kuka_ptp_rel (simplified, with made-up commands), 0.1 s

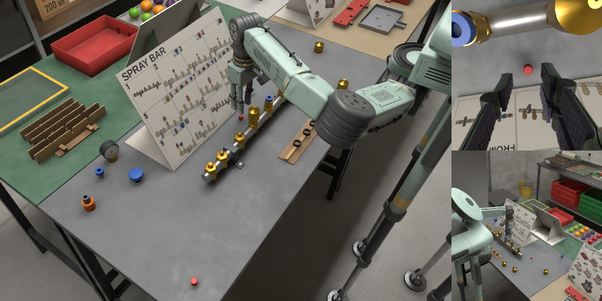R joints -85 109 80 112 -111 -92 -18, 622 187 73, 0 0 -100, 19 98 0, 33. Torso joints 618. Base. Camera 177 935 830, 37 -55 -75, -83 -56 0

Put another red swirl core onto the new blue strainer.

PTP_REL {A1 0.07, A2 0.19, A3 1.05, A4 0.16, A5 0.20, A6 1.02, A7 -3.93}
